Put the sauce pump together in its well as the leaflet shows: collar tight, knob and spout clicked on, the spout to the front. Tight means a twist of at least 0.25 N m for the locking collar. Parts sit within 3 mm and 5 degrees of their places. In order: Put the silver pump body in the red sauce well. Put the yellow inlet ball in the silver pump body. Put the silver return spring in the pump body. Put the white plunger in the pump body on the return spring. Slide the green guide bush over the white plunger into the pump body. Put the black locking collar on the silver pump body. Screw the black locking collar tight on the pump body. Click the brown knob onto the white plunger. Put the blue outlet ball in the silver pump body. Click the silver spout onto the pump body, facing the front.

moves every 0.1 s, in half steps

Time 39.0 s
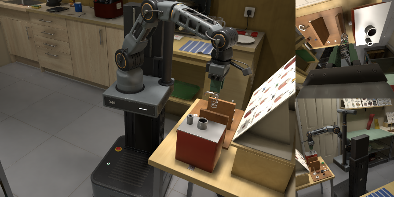C531 R566618466500600501451501413025e509559529

R438480413
R439480417
R444484424
R462502446
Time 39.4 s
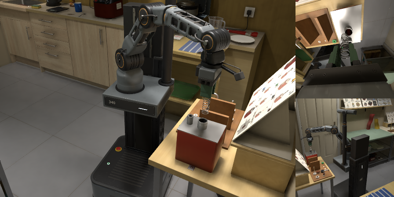C531 R553615449500600500451501413025e506562520

R481522470
R495520490
R498508499
hold
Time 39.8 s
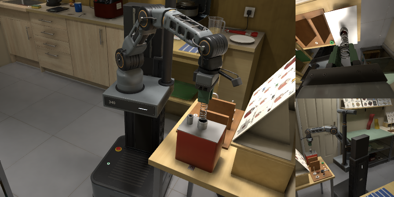C531 R552618447500600500451500413025e506563518

hold
hold
R502504501
R502508501
R503512500
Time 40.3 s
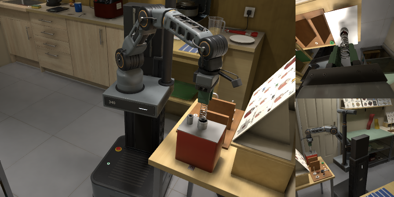C531 R552619447500600500450500413025e506563518

R501514498
R501514498
R500512500
hold
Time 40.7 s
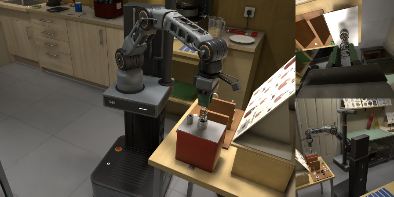C531 R553622447500600500451500413025e506564517

R500502500
hold
hold
R500518500
R502538501
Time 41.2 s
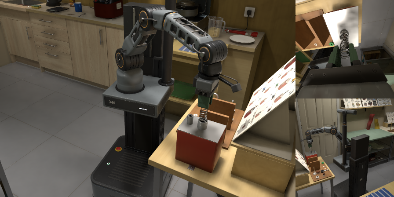C531 R553625447500600500450500413025e506564517

R503550500
R503548500
R500544500
R499542502
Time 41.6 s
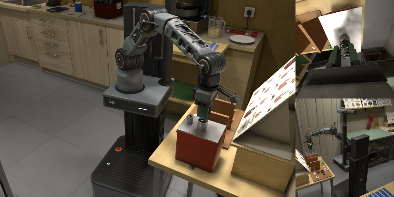C531 R553635447500600500451500413025e507566516

R497534500
R498524499
R500512500
R500504500
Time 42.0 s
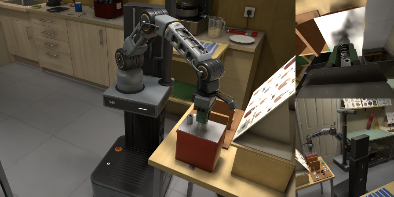C531 R553639447500600500450500413025e508567515

hold
hold
R500500500500500500515
R500500500500500500511
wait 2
